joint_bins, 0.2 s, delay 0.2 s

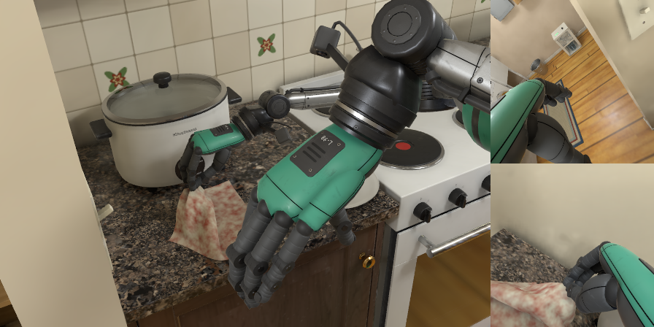R joints -42 56 49 104 83 -31 -18, 430 -570 98, 45 -3 -89, 89 -6 45, 0, tips 15 50 120, 20 56 125, 3 54 124, -12 50 122, -28 52 109. L joints 118 9 -86 84 -102 91 -106, 489 -86 332, 0 0 -100, -100 0 0, 96, tips 15 12 123, 21 -106 124, 4 -106 125, -13 -107 122, -28 -104 102. Torso joints 321. Camera 669 220 669, -34 -77 -54, -90 44 -6

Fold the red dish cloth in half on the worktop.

129 129 127 127 128 128 128 0 128 128 128 128 128 128 128 128 128 128 128 128 128 128 128 128 128 128 128 128 128 128 255 128 128 128 128 128 128 128 128 128 128 128 128 128 128 128 128
